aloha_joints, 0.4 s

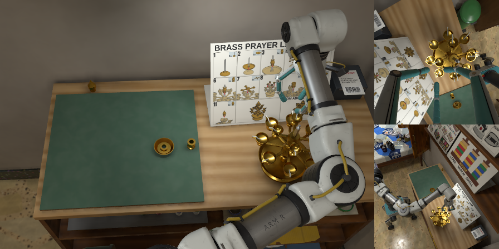R joints 92 69 -75 77 87 -105 -118, 551 -612 256, 0 1 -100, -57 82 0, 43, tips 0 -28 199, 25 14 199, -24 14 199. Torso joints 365. Base. Camera -124 -221 1183, 55 -6 -83, -7 -100 3
[1.611, 1.209, -1.314, 1.342, 1.511, -1.825, -2.058, 0.25, 0.000, -0.028, 0.199, 0.025, 0.014, 0.199, -0.024, 0.014, 0.199, 0.365, 0.000, 0.000, 0.000]

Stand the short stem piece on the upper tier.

[1.554, 1.056, -1.337, 1.333, 1.498, -1.749, -1.908, 0.24, 0.000, -0.027, 0.200, 0.023, 0.013, 0.200, -0.024, 0.014, 0.200, 0.367, 0.000, 0.000, 0.000]
